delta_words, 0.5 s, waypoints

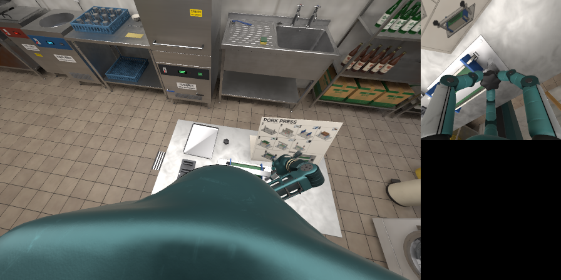R 337 718 199, 0 100 0, 17 0 -99, 32, tips 0 -25 152, 21 12 152, -22 12 152. Base. Camera 865, 0 88 48, 100 0 0

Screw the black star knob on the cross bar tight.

R left 1 cw 30 close 15t500507497i489494495m511494495 B500500500
